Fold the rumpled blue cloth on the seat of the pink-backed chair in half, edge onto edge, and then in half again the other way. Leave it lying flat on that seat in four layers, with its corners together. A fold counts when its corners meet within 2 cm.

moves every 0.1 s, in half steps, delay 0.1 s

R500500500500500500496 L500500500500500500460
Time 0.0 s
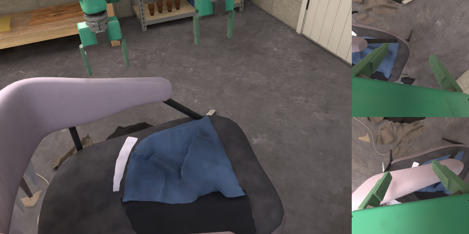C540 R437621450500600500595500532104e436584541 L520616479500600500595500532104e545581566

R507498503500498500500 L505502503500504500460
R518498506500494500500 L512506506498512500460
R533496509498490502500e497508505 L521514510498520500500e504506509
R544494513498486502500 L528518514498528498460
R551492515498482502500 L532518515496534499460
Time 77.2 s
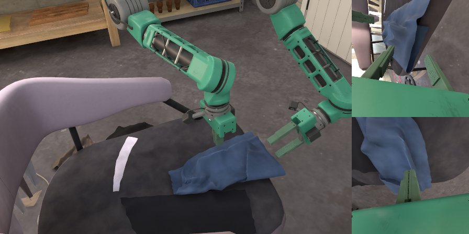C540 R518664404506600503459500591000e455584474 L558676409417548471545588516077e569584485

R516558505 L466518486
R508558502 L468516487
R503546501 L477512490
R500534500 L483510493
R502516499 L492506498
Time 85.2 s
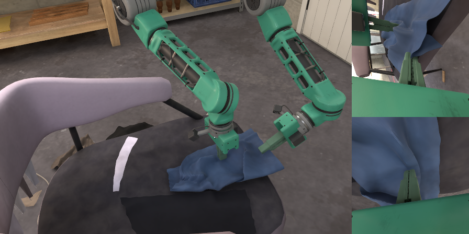C540 R520680404506600503459500591000e461578469 L545673404420553472550585517003e559587490

R489502497 L472436490510500472500
R486500496 L467442488511500469500
R486496494 L464446487511500469500
R483490493 L462458484509498470500
R479480491 L464472483509498470500
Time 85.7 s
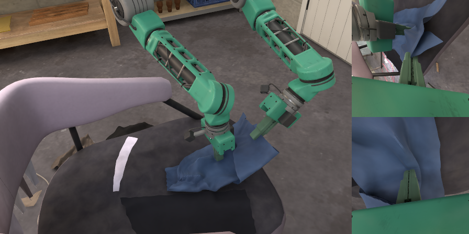C540 R518680403506600503460500592000e459579470 L538657402437574478570567524003e548584502

R467466488502498499500 L467484486507498471500
R453456484 L470490486507498474500
R441456479501496497500e459528517 L468496487507498474500
R436462477501494497500e462524513 L468498487506498469500
R433464476503494496500e465516507 L467496486508498468500
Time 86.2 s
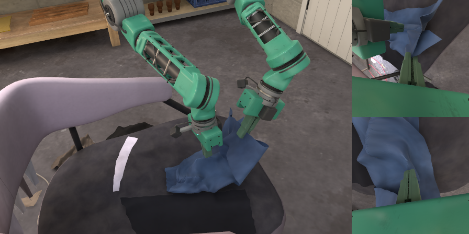C540 R506670399508600503458500591000e449587475 L528653397462591483586541530003e543582501

R434464474503494496500e471508502 L468494483506498469500
R433468472502494499500e474506498 L466502482506498472500
R435472471502492499500e477502494 L462510484505498475500
R433476472504490498500 L459516483504498478500
R432474470503490496500 L457516482502498478500
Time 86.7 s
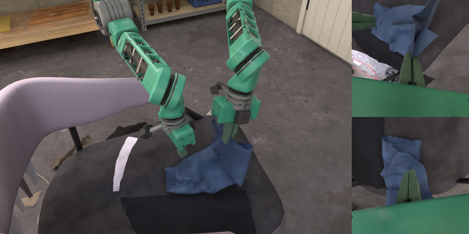C540 R490662393510599505453500588000e443589474 L520653394485598488592518534003e539580495

R433472468501490497500 L458516481502498478500
R432472470502490499500 L459516483502498478500
R433474472502490499500 L465522485501498484500
R434476469501490497500 L467530486498498488500
R434478469503490496500 L468534487499500489500
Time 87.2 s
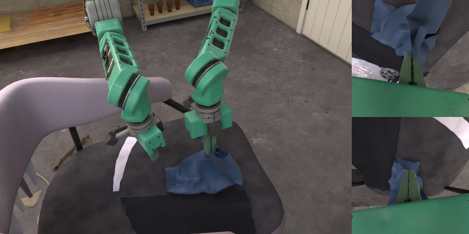C540 R471655385512599508445500583000e437587470 L509658389504599490593500536003e532578485

R436478468504490498500 L471534488499500489500
R447480473502492499500 L476526488498498492500
R462486479502494499500 L483518493497500495500
R482494491 L492510498
R496500500500498500500
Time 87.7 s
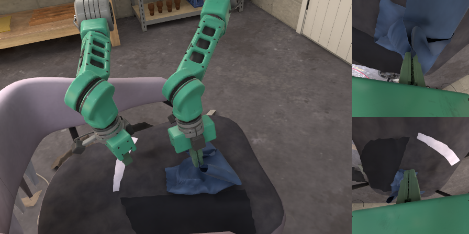C540 R456649377514598511438500578000e432583464 L502665386513599488593492536003e526576478

L501500502500500500500
L501500502
hold
L499502498
L495506498
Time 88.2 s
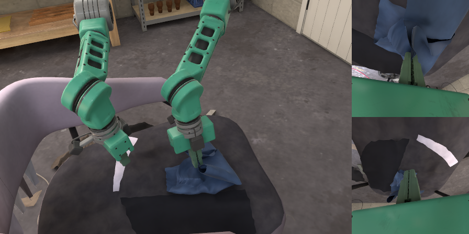C540 R455649377514598511437500578000e432583464 L502666386513598488593492536003e526576478

R500500500 L490514498
L485522497499498498500
L482528496
L482532496
L484532495
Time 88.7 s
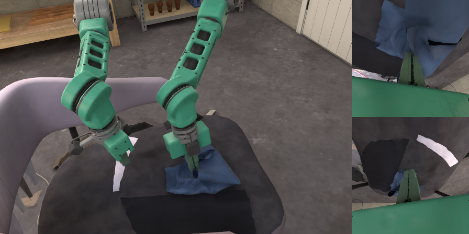C540 R455649377513598511437500578000e432583464 L499671385514598488592491537003e523575475

L487526498500500500500
L490520498
hold
hold
hold
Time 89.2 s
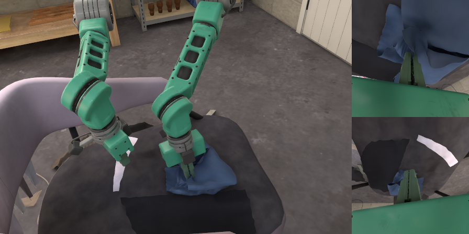C540 R455649377513598511437500578000e432583464 L496677384514598488592491537003e520574470

hold
hold
L499500498501500502540
L498498496501502502540
L498496496499502503540
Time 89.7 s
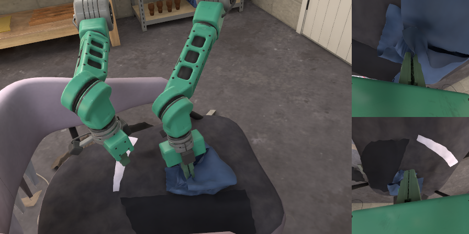C540 R455649377514598511437500578000e432583464 L496677384514598489592491537003e521574470

L498496496499500503540
L499498498499500503540
L500496496499500503540
L500496496499500503540
L500494496499500503540
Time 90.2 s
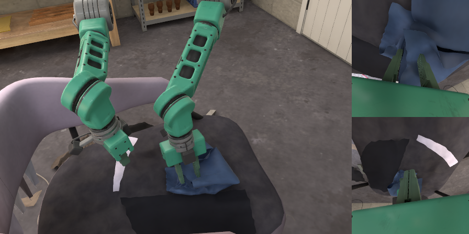C540 R455649377514598511437500578000e432583464 L496676383511599488593494537042e521574471

L498496496501500502540
L498496496500500500535
L500496496498500501500
L501494497
L501496497499502503500
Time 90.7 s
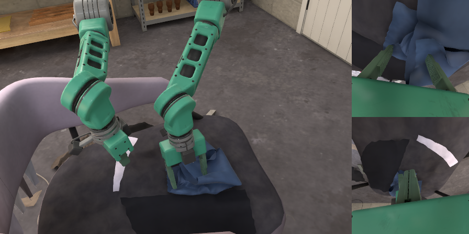C540 R455649377514598511437500578000e432583464 L495674382510599487593496537087e521574471

hold
hold
L499500498
hold
hold
hold
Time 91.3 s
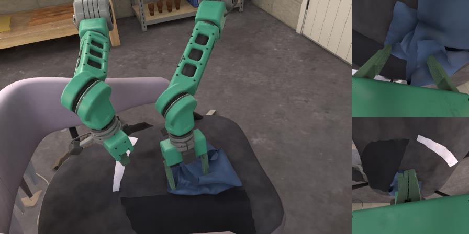C540 R455649377514598511437500578000e432583464 L495674382509599487593496536090e522574471

L502506499
L501512497
L501514497
L501512497
L502512499
L502510499
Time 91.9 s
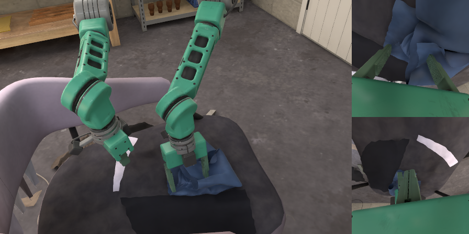C540 R455649377513598511437500578000e432583464 L495676381509599487593496536090e521573469

L502510499
L502510499
L502512499
L503512501
hold
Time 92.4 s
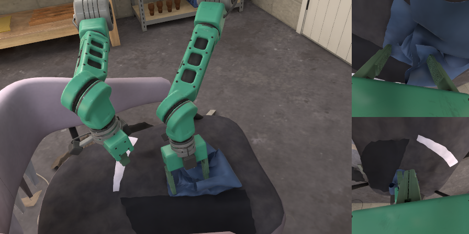C540 R455649377514598511437500578000e432583464 L495678381509599487593496536090e521573467

hold
hold
L502500504500498500514
L502486504
L501466502
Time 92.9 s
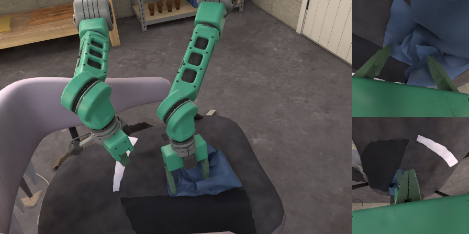C540 R455649377514598511437500578000e432583464 L496677381509599487593497536090e521573469

L503452501
L511450499
L523456497501500497500
L538468496
L547482495501498497500
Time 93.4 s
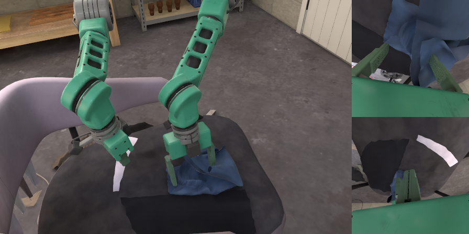C540 R455649377514598511437500578000e432583464 L499666381509599487593496536104e524574473

L549502499503498496500
L539518497
L523536497501500497500
L510546497
L504542500
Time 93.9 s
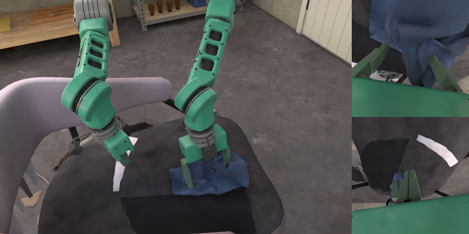C540 R456649377514598511437500578000e432583464 L509670380512599488593493537104e527574473

L504530500
L503518501
hold
hold
hold
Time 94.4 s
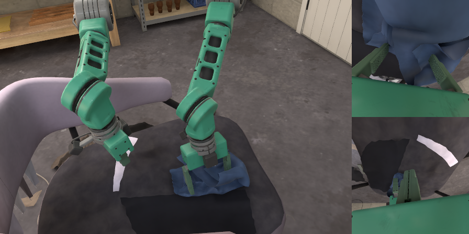C540 R455649377514598511437500578000e432583464 L509675380512599488593493537104e527575470

hold
hold
L500504500
L502510499
L502512499
L502512499
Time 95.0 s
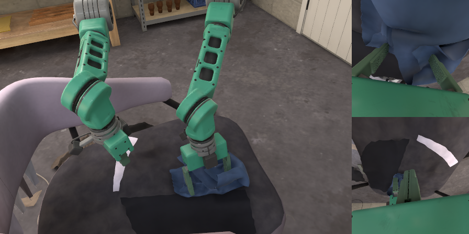C540 R455649377514598511437500578000e432583464 L509676380512599488593493537104e526575470

L503514501
L504516503
hold
L505518504
hold
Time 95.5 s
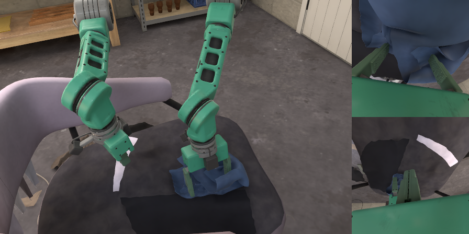C540 R456649377514598511437500578000e432583464 L509677379510599488593495536102e527574469

hold
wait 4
L503508505
L503498505501498493500
L498484505501498493500
L492470506501498493500
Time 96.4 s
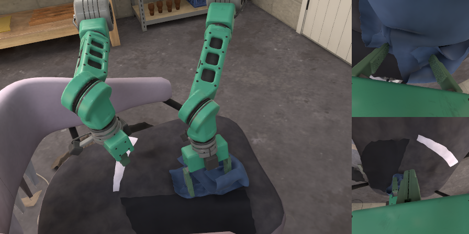C540 R455649377514598511437500578000e432583464 L509676379512599488593493537104e526575470

L480468506
L469478505
L462486504
L460492505
L458500506
